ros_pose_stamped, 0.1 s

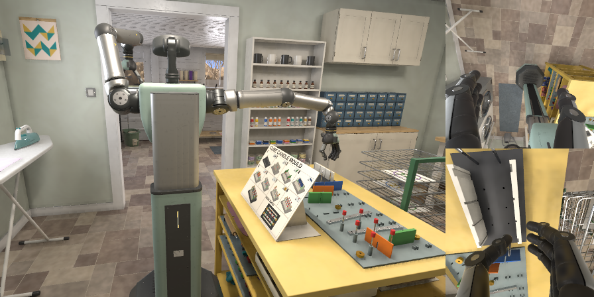R 14 -893 991, -3 -5 -100, -1 -100 5, 25, tips 0 -22 146, 23 20 147, 0 20 147, -23 21 147. L 511 228 1364, 0 0 -100, 0 -100 0, 126, tips 0 76 145, 23 -74 147, 0 -74 147, -23 -74 147. Base. Camera -1274 77 1432, 93 -24 -26, -24 -97 3
right_pose: {position: {x: 0.0142, y: -0.8935, z: 0.9906}, orientation: {x: 1.000, y: -0.006, z: -0.015, w: 0.027}}
right_gripper: {position: 0.0248}
right_thumb: {thumb_x: 0.0000, thumb_y: -0.0224, thumb_z: 0.1456}
right_index: {index_x: 0.0230, index_y: 0.0202, index_z: 0.1467}
right_middle: {middle_x: 0.0000, middle_y: 0.0201, middle_z: 0.1470}
right_ring: {ring_x: -0.0230, ring_y: 0.0205, ring_z: 0.1469}
left_pose: {position: {x: 0.5108, y: 0.2280, z: 1.3636}, orientation: {x: -1.000, y: 0.000, z: 0.001, w: 0.001}}
left_gripper: {position: 0.1261}
left_thumb: {thumb_x: 0.0000, thumb_y: 0.0757, thumb_z: 0.1449}
left_index: {index_x: 0.0230, index_y: -0.0741, index_z: 0.1465}
left_middle: {middle_x: 0.0000, middle_y: -0.0741, middle_z: 0.1465}
left_ring: {ring_x: -0.0230, ring_y: -0.0741, ring_z: 0.1465}
base: {forward: 0.0000, left: 0.0000, turn_left: 0.000}

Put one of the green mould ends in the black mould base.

right_pose: {position: {x: 0.0133, y: -0.8930, z: 0.9912}, orientation: {x: 1.000, y: -0.006, z: -0.014, w: 0.027}}
right_gripper: {position: 0.0250}
right_thumb: {thumb_x: 0.0000, thumb_y: -0.0226, thumb_z: 0.1456}
right_index: {index_x: 0.0230, index_y: 0.0201, index_z: 0.1467}
right_middle: {middle_x: 0.0000, middle_y: 0.0202, middle_z: 0.1470}
right_ring: {ring_x: -0.0230, ring_y: 0.0199, ring_z: 0.1468}
left_pose: {position: {x: 0.5093, y: 0.2287, z: 1.3642}, orientation: {x: -1.000, y: 0.000, z: 0.001, w: 0.001}}
base: {forward: -0.0349, left: 0.0006, turn_left: -0.001}
